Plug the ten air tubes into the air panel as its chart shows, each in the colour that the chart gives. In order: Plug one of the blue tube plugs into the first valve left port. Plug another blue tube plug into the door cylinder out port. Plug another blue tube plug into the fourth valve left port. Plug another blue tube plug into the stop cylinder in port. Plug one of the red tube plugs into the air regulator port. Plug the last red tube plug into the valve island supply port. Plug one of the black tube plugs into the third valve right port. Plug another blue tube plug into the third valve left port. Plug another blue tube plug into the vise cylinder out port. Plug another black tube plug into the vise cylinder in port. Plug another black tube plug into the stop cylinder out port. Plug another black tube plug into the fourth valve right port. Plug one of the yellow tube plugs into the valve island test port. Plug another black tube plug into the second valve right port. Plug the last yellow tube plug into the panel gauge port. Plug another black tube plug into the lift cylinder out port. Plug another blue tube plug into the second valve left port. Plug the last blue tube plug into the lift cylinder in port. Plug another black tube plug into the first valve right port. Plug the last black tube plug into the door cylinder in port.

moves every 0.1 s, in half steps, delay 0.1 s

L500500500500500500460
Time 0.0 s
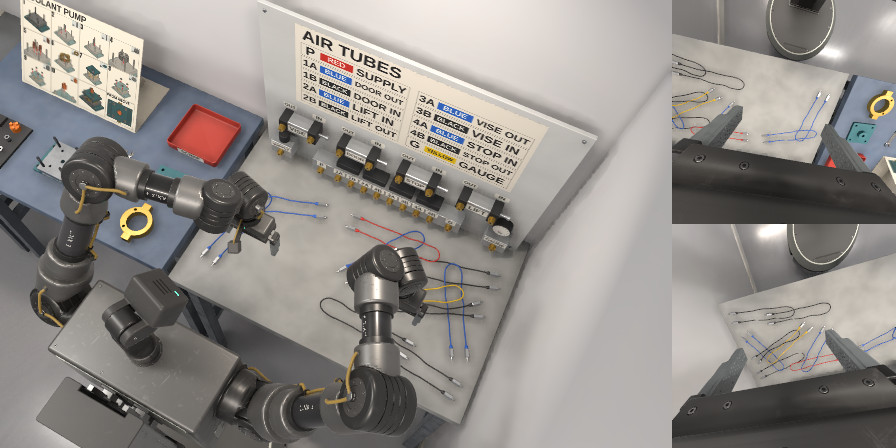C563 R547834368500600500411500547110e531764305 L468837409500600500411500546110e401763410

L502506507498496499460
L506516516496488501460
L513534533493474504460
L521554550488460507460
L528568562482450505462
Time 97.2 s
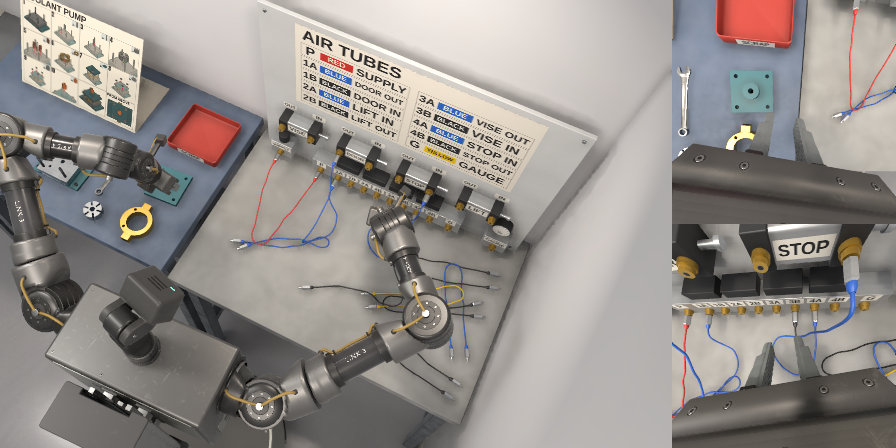C563 R553883450510583555599500483028e565817353 L408876467519594529582500443028e335798450

R413502491502442501500
R407508496502440501500
R405510497502440501500
R407510498501440502500
R409512498501440502500
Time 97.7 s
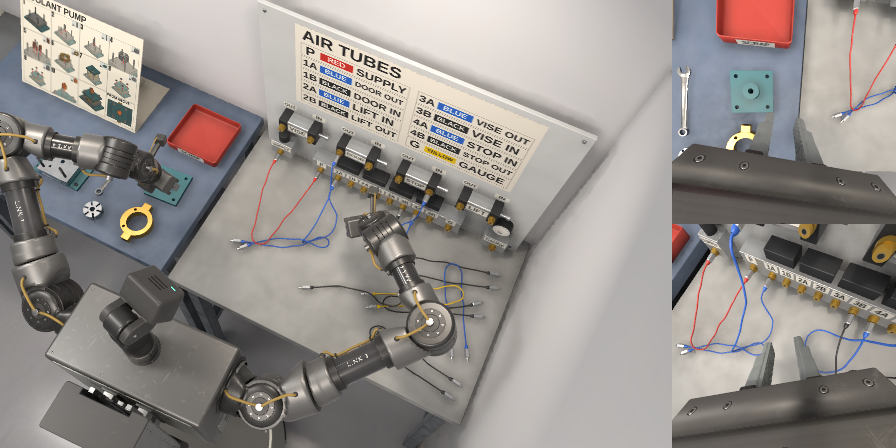C563 R530883448481582554594499535028e566819354 L408876467519594529582500443028e335798450

R411512499503442503500
R409516498503442503500
R411518499501442502500
R413520499501440502500e469500557
R413522499501440502500
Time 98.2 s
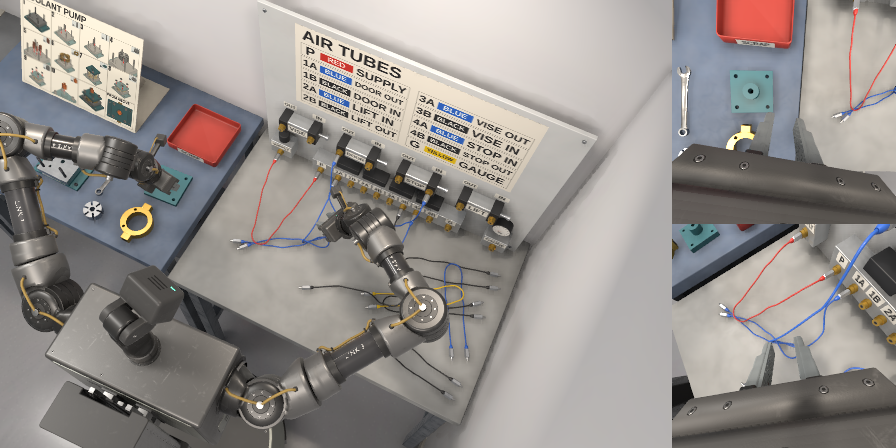C563 R506887447455581538563500577028e561821365 L408876467519594529582500443028e336798450

R413524497501442502500
R411528497501442504500
R414534496499442504500
R418540497499442502500
R423550498501442502500
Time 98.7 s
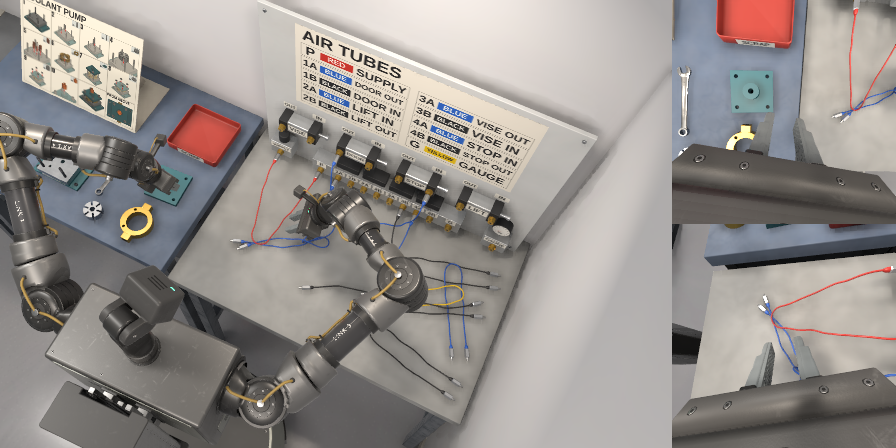C563 R483895447440579509515500599028e547823384 L408876467519594529582500443028e336798450

R429556500501444502500
R434556499499446502500
R438550498499450502500
R455540497499462502500
R471528498499474502500
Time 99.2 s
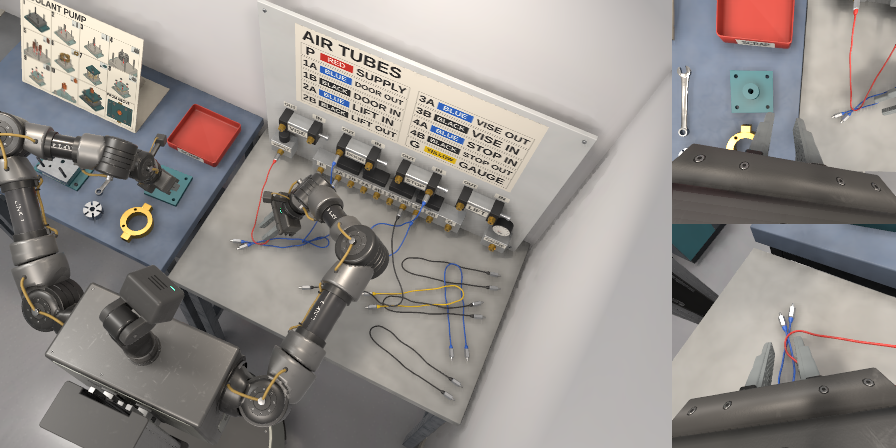C563 R465909447441578479466500594028e525828402 L408876467519594529582500443028e336798450

R488512499500488500500
hold
hold
hold
R487506494500500500488
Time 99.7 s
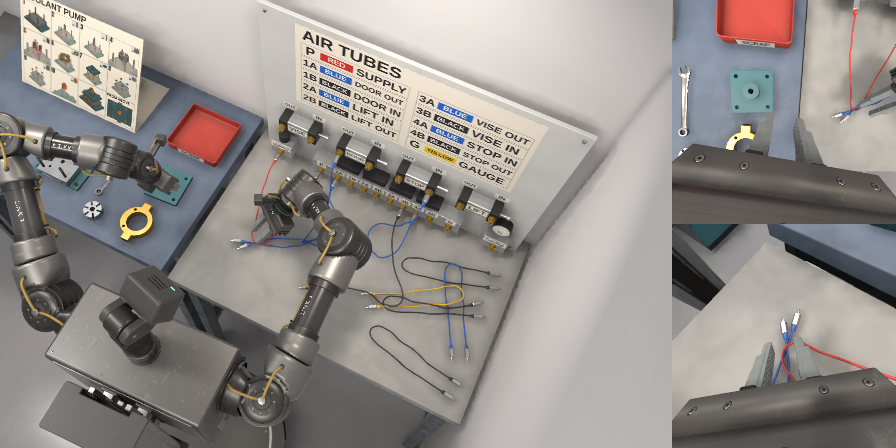C563 R463911446443578474459500591028e521829404 L408876467519594529582500443028e336798450

R471514485
R453520476
R441524472500502500500
R443528475
R452530480
